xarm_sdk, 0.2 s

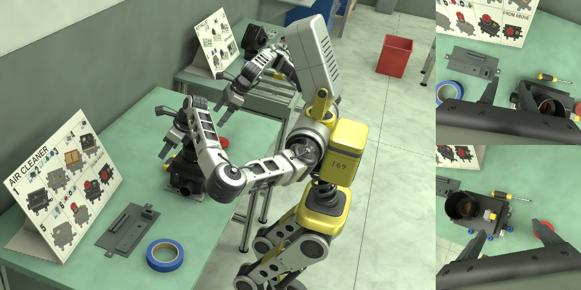R 398 -26 219, 40 23 -89, 50 -87 0, 97. L 460 279 222, 41 3 -91, 8 -100 0, 41. Base. Camera -61 1363 1075, 25 -79 -56, -92 -38 11
right.set_servo_cartesian([398.3, -26.3, 218.6, -179.9, -27.2, 29.6])
right.set_gripper_position(750)
left.set_servo_cartesian([460.0, 278.5, 222.5, 179.9, -24.2, 4.9])
left.set_gripper_position(314)
base.move(0.0, 0.0, 0.0)

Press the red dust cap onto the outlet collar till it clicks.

right.set_servo_cartesian([397.6, -77.5, 199.6, -180.1, -26.0, 25.1])
right.set_gripper_position(656)
base.move(0.1, 0.0, 0.0)
